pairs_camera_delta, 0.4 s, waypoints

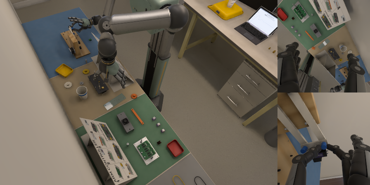R -561 -555 1641, -84 43 -34, -2 -65 -76, 10, tips 0 -14 144, 23 78 145, 0 14 146, -23 78 145. L -146 -61 969, -8 53 84, -99 -14 -1, 126, tips 0 76 145, 23 -74 147, 0 -74 147, -23 -74 147. Base. Camera 2160, 8 -53 -84

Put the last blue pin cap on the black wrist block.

R: position x=+0 y=+0 z=-1 rotation rx=+0.2 ry=-0.3 rz=+0.6 grip=+4 thumb thumb_x=+0 thumb_y=-4 thumb_z=+0 middle middle_x=+0 middle_y=+3 middle_z=+0 ring ring_x=+0 ring_y=+0 ring_z=+0 | L: position x=+1 y=+0 z=+0 | base forward=+0 left=+0 turn_left=+0.0
